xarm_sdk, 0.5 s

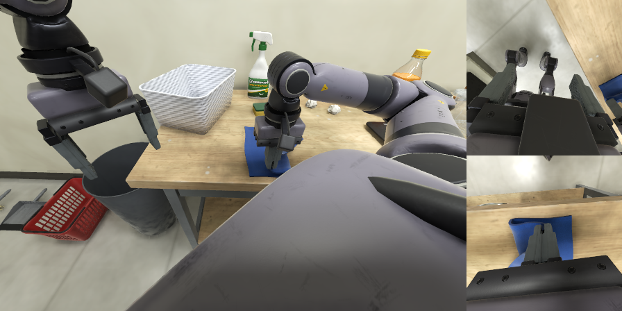R 268 -329 54, 0 -1 -100, 62 78 -1, 4. L 399 -60 162, 0 0 -100, 0 -100 0, 94. Camera 119 -57 352, 53 -50 -68, -68 -73 0
right.set_servo_cartesian([268.0, -329.1, 54.4, -179.3, 0.3, 141.4])
right.set_gripper_position(33)
left.set_servo_cartesian([399.1, -60.4, 162.3, -180.0, 0.0, 0.0])
left.set_gripper_position(850)

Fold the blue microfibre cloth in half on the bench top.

right.set_servo_cartesian([279.4, -314.6, 44.7, -179.4, 0.4, 141.5])
right.set_gripper_position(0)
left.set_servo_cartesian([399.1, -60.4, 162.2, -180.0, 0.0, 0.0])
